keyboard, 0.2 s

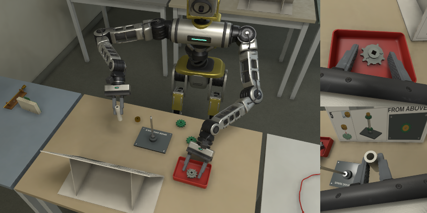R -227 882 815, 0 64 -77, -100 0 -1, 18. L 91 1047 601, -42 61 -68, -85 0 52, 62. Base. Camera 1070, -3 72 69, 100 5 0

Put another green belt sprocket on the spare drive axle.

R> x5 L> d6 r22 w12 e1
